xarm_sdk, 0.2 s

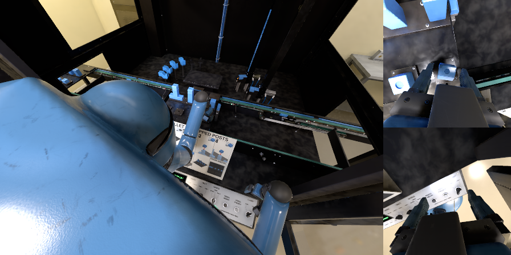R 407 -67 113, 8 2 -100, 26 -97 0, 94. L 537 452 190, 33 4 -94, 15 -99 1, 64. Base. Head 51 53. Camera 78 58 854, 38 47 -80, 77 -63 0
right.set_servo_cartesian([406.7, -67.1, 113.2, -179.8, -4.9, 15.0])
right.set_gripper_position(850)
left.set_servo_cartesian([537.5, 452.2, 189.8, 179.5, -19.7, 8.7])
left.set_gripper_position(580)
base.move(0.0, 0.0, 0.0)
head.move(50.7, 52.9)

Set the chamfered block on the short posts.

right.set_servo_cartesian([406.5, -67.1, 113.3, -179.8, -4.9, 15.0])
left.set_servo_cartesian([537.0, 451.9, 188.2, 179.6, -19.8, 8.7])
base.move(0.1, 0.0, 0.0)
